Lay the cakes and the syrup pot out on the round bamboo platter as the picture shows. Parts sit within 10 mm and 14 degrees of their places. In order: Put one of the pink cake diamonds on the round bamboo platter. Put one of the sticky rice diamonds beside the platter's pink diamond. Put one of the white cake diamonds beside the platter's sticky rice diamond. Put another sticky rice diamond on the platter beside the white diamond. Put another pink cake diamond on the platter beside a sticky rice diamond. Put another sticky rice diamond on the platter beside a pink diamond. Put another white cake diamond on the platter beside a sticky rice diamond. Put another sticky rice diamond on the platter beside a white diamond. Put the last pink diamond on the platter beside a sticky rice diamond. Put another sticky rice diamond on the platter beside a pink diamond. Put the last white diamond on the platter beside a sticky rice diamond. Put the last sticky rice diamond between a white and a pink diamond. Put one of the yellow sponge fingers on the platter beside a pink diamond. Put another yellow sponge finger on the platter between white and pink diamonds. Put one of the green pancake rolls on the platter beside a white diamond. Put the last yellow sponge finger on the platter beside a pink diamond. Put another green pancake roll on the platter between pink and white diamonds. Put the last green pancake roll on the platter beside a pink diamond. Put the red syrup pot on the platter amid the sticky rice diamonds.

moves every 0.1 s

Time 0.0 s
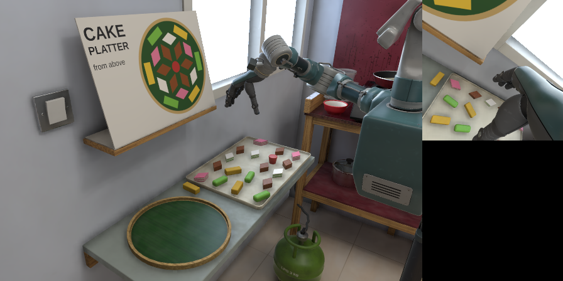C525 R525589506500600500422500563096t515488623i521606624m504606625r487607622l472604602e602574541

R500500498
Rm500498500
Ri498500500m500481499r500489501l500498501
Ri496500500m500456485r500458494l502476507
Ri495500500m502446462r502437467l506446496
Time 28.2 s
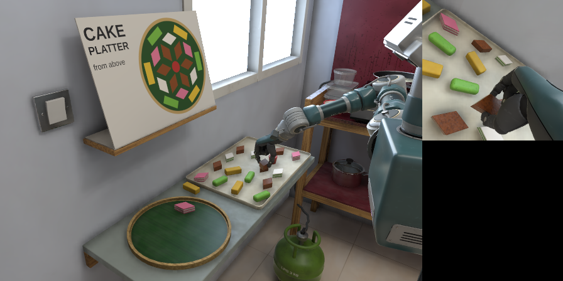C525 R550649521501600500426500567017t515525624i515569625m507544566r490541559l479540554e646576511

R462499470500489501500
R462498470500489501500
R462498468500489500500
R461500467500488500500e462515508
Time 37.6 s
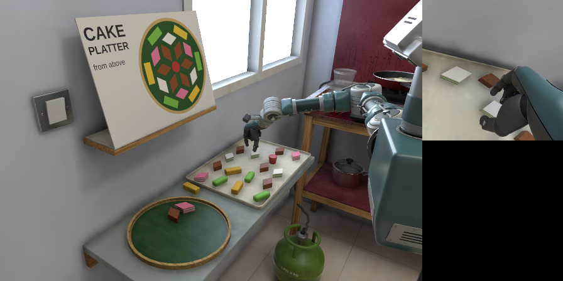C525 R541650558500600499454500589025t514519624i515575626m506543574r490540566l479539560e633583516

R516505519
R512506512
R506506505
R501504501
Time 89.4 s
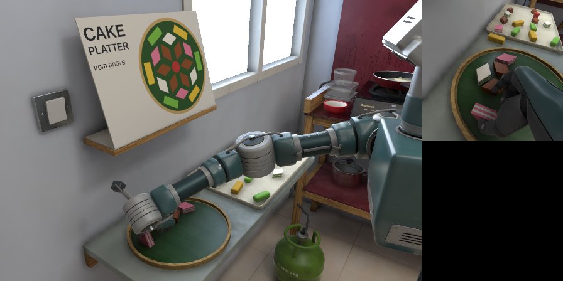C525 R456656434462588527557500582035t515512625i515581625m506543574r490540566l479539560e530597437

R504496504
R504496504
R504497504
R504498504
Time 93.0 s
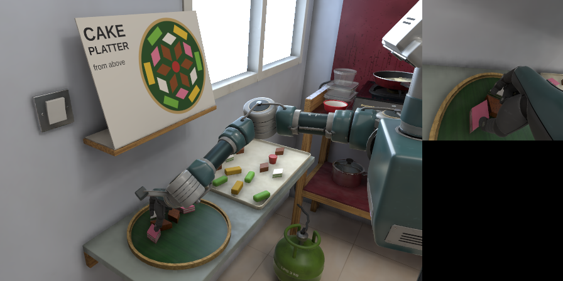C525 R459652437473596503462487591029t515516625i515577625m506543574r490540566l479539560e537585470

R499499498502483495500
R499500497502483495500
R500499498502483496500
R501499497501483496500
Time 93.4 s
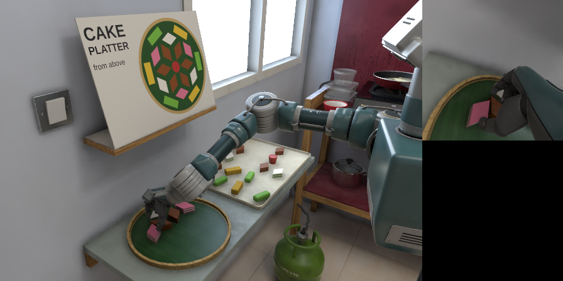C525 R459652436480598500439487578029t515516625i515577625m506543574r490540566l479539560e539582474

R500499498501483495500
R500500497502483495500
R500500497502483496500
R500500498502483496500
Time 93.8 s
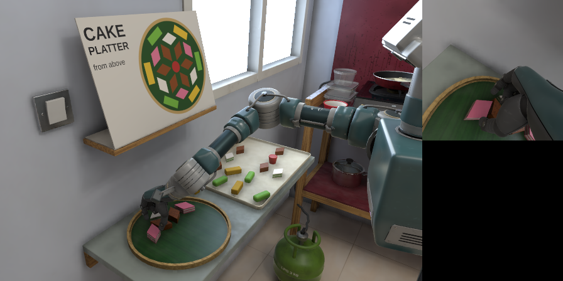C525 R459653435488599499418491557029t515516625i515577625m506543574r490540566l479539560e542580478

R500500498501483495500
R500500497501483495500
R500500497502484496500
R500500497502485496500
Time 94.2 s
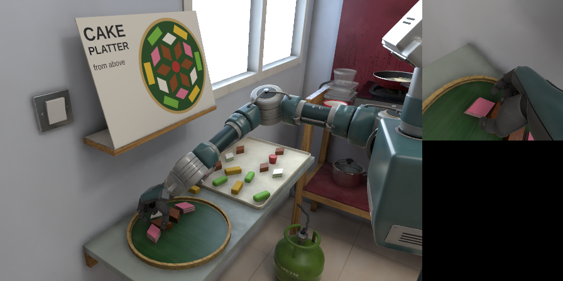C525 R460653435495600499406496535029t515516625i515577625m506543574r490540566l479539560e543578481

R499500498501487497500
R500500498501490497500
R501500498501493498500
R500500498500496499500
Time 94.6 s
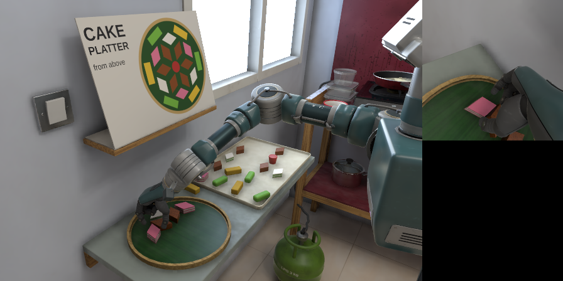C525 R459653434499600500402499521029t515516625i515577625m506543574r490540566l479539560e544578481

hold
R501500499
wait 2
R500500499
R500501499
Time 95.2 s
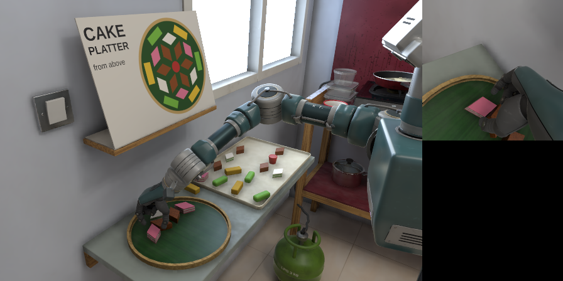C525 R459653434500600500402500521029t515516625i515577625m506543574r490540566l479539560e544578482

R500505499
R500508500501500500500
R499511500
R500512499
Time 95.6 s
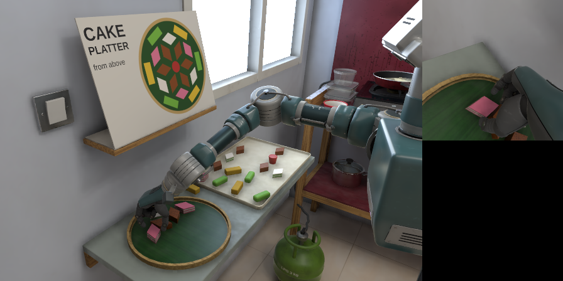C525 R459656435500600501402499521029t515516625i515577625m506543574r490540566l479539560e543580481

R501511498
R501509498
R500506498
R501503499
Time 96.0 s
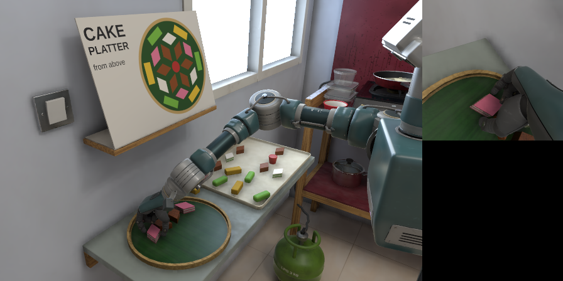C525 R459661435500600501402500521029t515516625i515577625m506543574r490540566l479539560e543582480

hold
R501500499
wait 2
Rt500504500i500498500
Rt500506500i500495500
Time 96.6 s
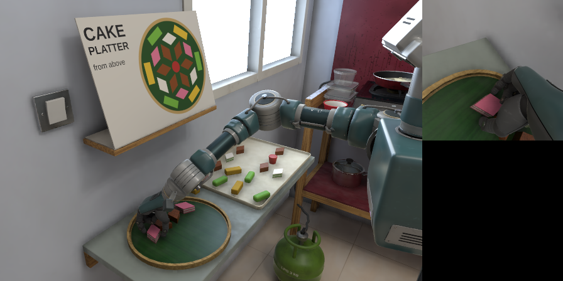C525 R459661435500600501402500521028t515517625i515577625m506543574r490540566l479539560e543582480

Rt500506500
Rt500505500i500495500
Rt500505500i500496500
Ri500496500
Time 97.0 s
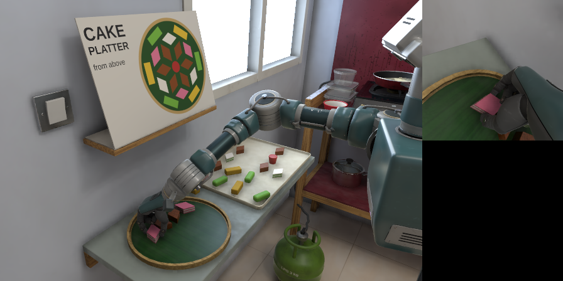C525 R459661435500600501402500521018t515524625i515571625m506543574r490540566l479539560e543582480

Rt500504499r500500499l500500499
Rt500507498i501493499m500500497r500500497l500500497
Rl501500497
Rt501508498i501492498m500500497r500500497
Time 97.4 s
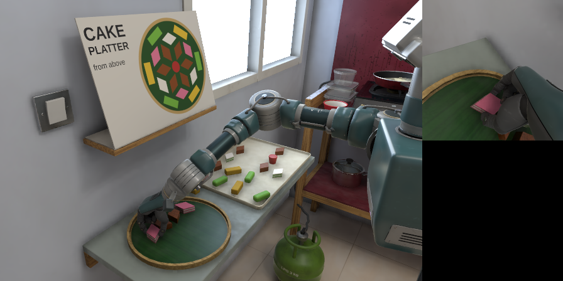C525 R459661435500600501402499521017t515525624i515571626m506543571r490540564l479539557e543582480

Rm500500497r500500497l501501498
Rm500500497r500500497l500500498
Rt500507499m500500497r500500497l500500498
Rm500500497r500501497l500500498
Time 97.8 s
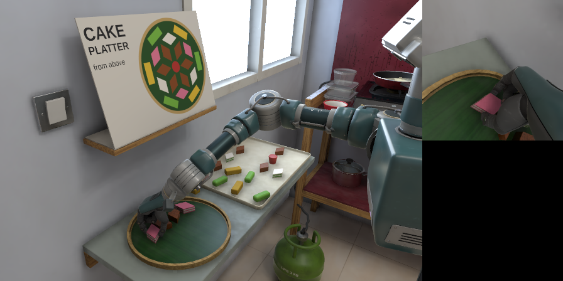C525 R459661435500600501402500521017t515525624i515570625m506543568r490540560l479540554e543582480

R501498499
R501497499500499500500m500501498l500501498
R500495499500498500500
R499495498500496500500m500501499r499501499l500501499
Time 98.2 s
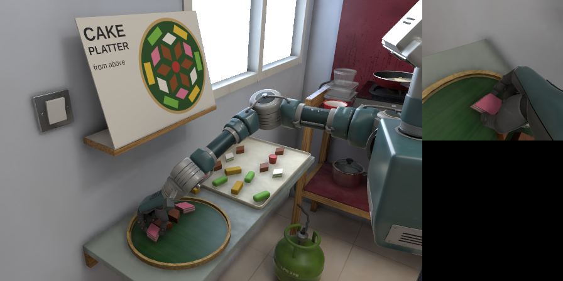C525 R459660435500600500402500520017t515525624i515570625m506544565r490541558l479540552e543582480

R497497497500495500500
R495499497500494500500
R496501497500494500500
R498502498500495500500
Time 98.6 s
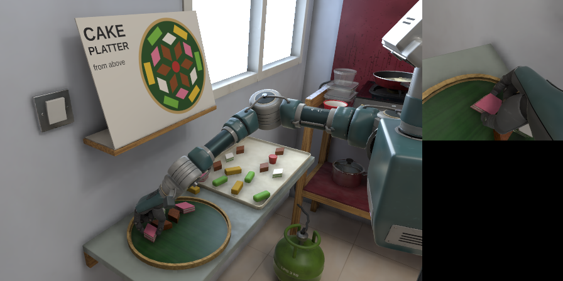C525 R457660434500600500401500510018t515525624i515570625m506545565r490542558l478541552e543582480

R500502499
R501502499
hold
hold
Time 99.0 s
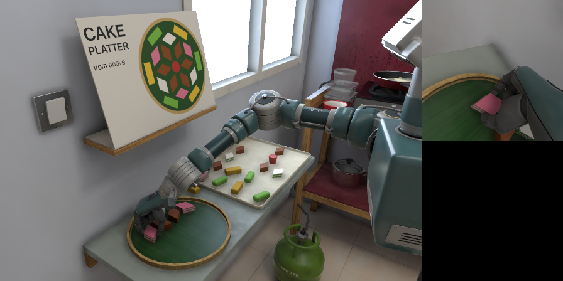C525 R457661434500600500400500509018t515525624i515570625m506545565r490542558l478541552e543582480

hold
hold
R500500498
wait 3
R501500499t501506499i500495499
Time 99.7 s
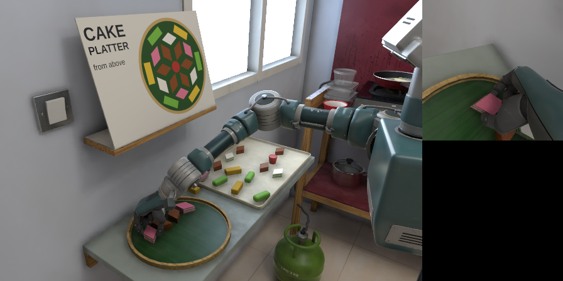C525 R457661433500600500400500509018t515525624i515570625m506545565r490542558l478541552e543582480

Rt500502500i500498500
Rt500499500i500501500
Rt500499500i500501500
Rt500498500i500502500
Rt500498500i500502500
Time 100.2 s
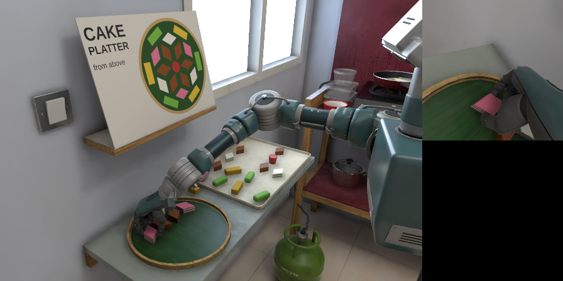C525 R457661433500600500400500509021t515522625i515573625m506545565r490542558l478541552e543583480

Rt500497500i500503500
Rt500496500i500501500m500499504r500499502l500499502
Rm500500506r501498503l501497503
Rm500499507r500499506l501499505
Ri500501500m500500505
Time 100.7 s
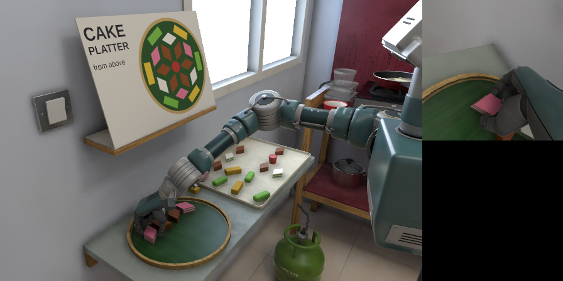C525 R457661433500600500400500509025t515519625i515574625m506544571r490540561l479539555e543582480

Rr500501503l500500503
Rr500500502
Rm500500501r500500502l500500502
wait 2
R501496499
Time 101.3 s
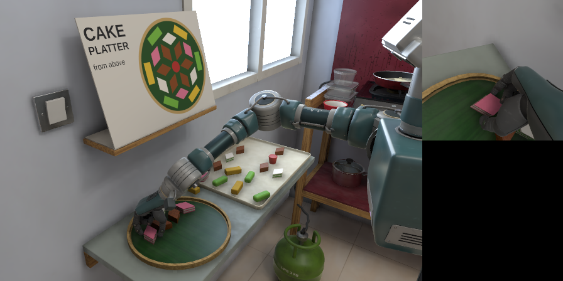C525 R457661433500600500400500509026t515518625i515575625m506544574r490540566l479539560e543582480

R501493499
R500487499
R501483500
R503482503
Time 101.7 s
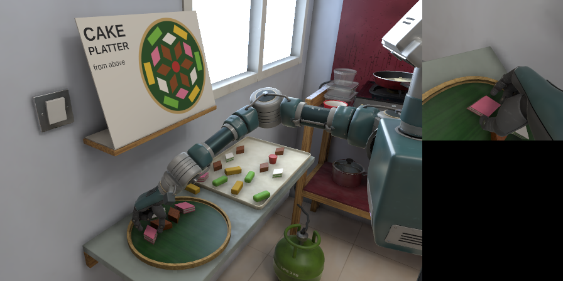C525 R457656434500600500400500509026t515518625i515575625m506544574r490540566l479539560e543580481

R506484507
R511488514500501500500
R516490520500502500500
R522495526500504500500
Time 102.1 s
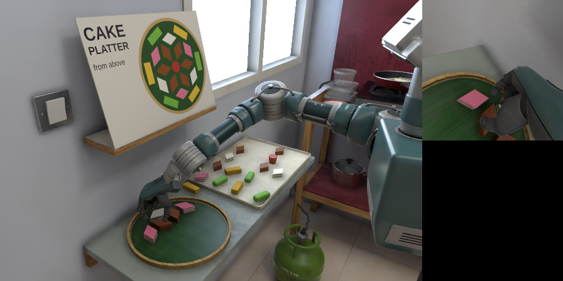C525 R461651440500600500401500511026t515518625i515575625m506544574r490540566l479539560e548576487

R526497530500506500500
R530499535500507499500
R532500539500508499500
R532500540500509500500
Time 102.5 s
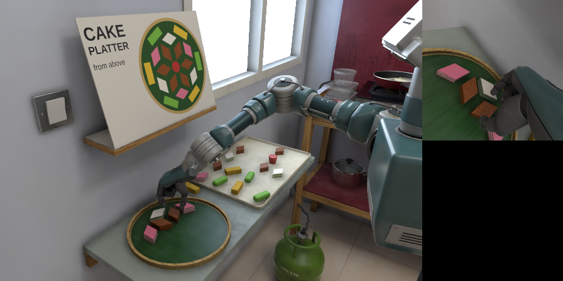C525 R473650455500600500402500521026t515518625i515575625m506544574r490540566l479539560e560575499

R532499540500510500500
R531498539500510499500
R531498539501511499500e534497518
R531497538501511500500e534498516
